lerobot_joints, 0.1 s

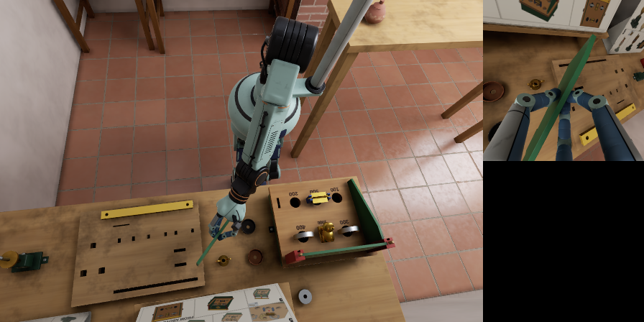R joints 22 25 122 36 -20 68, 503 -272 982, 53 -46 -71, -63 -77 3, 3, tips 0 -13 147, 6 6 145, -5 6 144. Torso joints 302. Base. Camera 664 -277 1870, -42 12 -90, 13 99 7
{"j1.pos": 22.2, "j2.pos": 25.5, "j3.pos": 122.2, "j4.pos": 36.2, "j5.pos": -19.9, "j6.pos": 68.2, "grip.pos": 2, "thumb_x.pos": 0.0, "thumb_y.pos": -12.8, "thumb_z.pos": 146.5, "index_x.pos": 5.7, "index_y.pos": 5.6, "index_z.pos": 144.6, "middle_x.pos": -5.4, "middle_y.pos": 5.8, "middle_z.pos": 144.1, "t1.pos": 302.1, "forward.pos": 0.0, "left.pos": 0.0, "turn_left.pos": 0.0}

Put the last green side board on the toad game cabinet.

{"j1.pos": 21.2, "j2.pos": 21.8, "j3.pos": 128.0, "j4.pos": 18.9, "j5.pos": -20.6, "j6.pos": 79.4, "grip.pos": 0, "thumb_x.pos": 0.0, "thumb_y.pos": 3.2, "thumb_z.pos": 137.6, "index_x.pos": -8.4, "index_y.pos": -5.3, "index_z.pos": 133.6, "middle_x.pos": 7.7, "middle_y.pos": -4.2, "middle_z.pos": 134.0, "t1.pos": 302.1, "forward.pos": 0.0, "left.pos": -0.1, "turn_left.pos": 0.0}
